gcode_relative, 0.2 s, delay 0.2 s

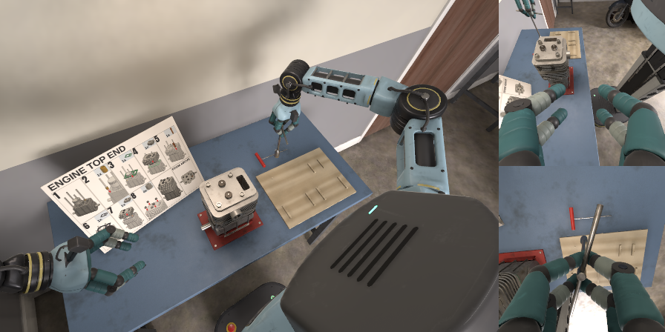R 536 -316 243, 1 0 -100, -15 -99 0, 0, tips 18 -1 127, 19 6 132, -19 -1 127, -19 -7 133. L 341 232 374, -11 -76 -64, -99 14 0, 40, tips 18 28 131, 19 -28 131, -19 -28 131, -19 28 131. Base. Camera 122 127 923, 43 -33 -84, -54 -84 6

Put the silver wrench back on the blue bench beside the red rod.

T1 G91 G1 X0.3 Y-2.0 Z-0.8 A0.1 B0.0 C0.0 S0.0
T2 G91 G1 X0.3 Y-2.3 Z0.4 A0.0 B0.0 C0.0 S40.3
M100 (base) 7.5 -45.6 3.8
